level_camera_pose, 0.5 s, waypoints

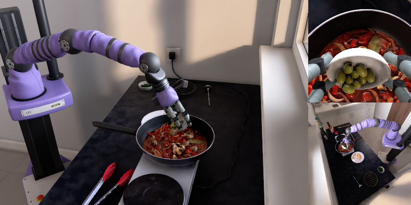R 71 623 938, 42 89 -14, 23 -26 -94, 71, tips 19 -45 146, 18 42 146, -18 40 146, -18 -43 146. Camera 769, -2 49 87, 100 4 0
R518656485542589486523474406071t500500500i500500500m500500500r500500500

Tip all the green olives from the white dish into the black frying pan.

R522658481563576486516469406057t500505500i500488498m500488498r500515498
